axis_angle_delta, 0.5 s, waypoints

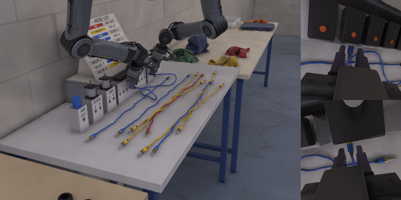R 443 -349 72, 31 14 -94, 41 -91 0, 26. L 348 -128 72, 45 -15 -88, 39 -86 35, 26. Base. Camera -893 809 625, 71 -60 -38, -65 -76 -3

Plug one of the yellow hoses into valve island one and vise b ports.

right position: -4.6 -5.7 3.8; rotation: -0.01 -0.01 -1.00 15.7
left position: -8.0 0.8 3.7; rotation: 0.17 0.26 0.95 11.9
base: 0.0 0.0 0.0
